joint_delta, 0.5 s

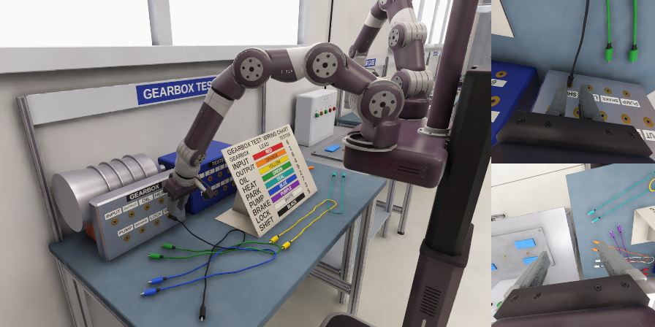R joints 41 22 1 117 0 40 -41, 332 -421 1178, 0 0 -100, 0 100 0, 94. L joints 34 58 23 69 -121 -16 90, 538 447 959, 42 0 -91, 1 100 0, 25. Torso joints 881. Base. Camera -156 966 1431, 58 -73 -36, -78 -62 0

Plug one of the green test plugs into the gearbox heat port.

R500500500499500500500500 L541436665435698572430503 B500500500
